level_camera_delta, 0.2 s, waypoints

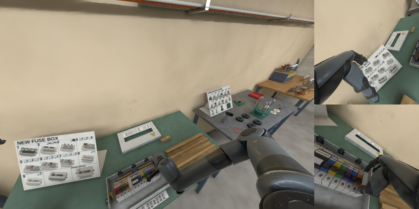R -3 679 316, -2 100 1, -31 -1 95, 24, tips 17 17 123, 26 72 125, 6 45 63, -14 43 56. L -545 303 165, 0 100 0, -1 0 -100, 96, tips 17 13 122, 29 -106 123, 6 -107 125, -18 -107 121. Base. Head -14 34. Camera 1605, 0 56 83, 100 0 0

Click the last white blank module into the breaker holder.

R502509500500500499485t504522495i498479494m500500500r500500500 L500501502500500500500t500500500i500500500m500500500 B500500500 E500500
